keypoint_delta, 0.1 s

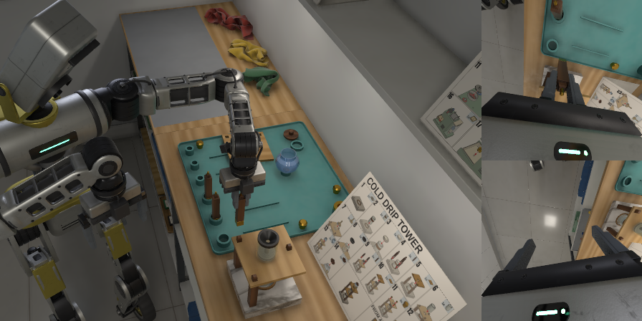R -230 844 658, 0 100 0, 77 0 63, 110. L 38 1008 885, -1 100 0, 94 1 33, 19. Base. Camera 1205, 3 69 72, 100 -4 0

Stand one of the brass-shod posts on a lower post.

R500500500 L544470487484500494520500506 B500500500
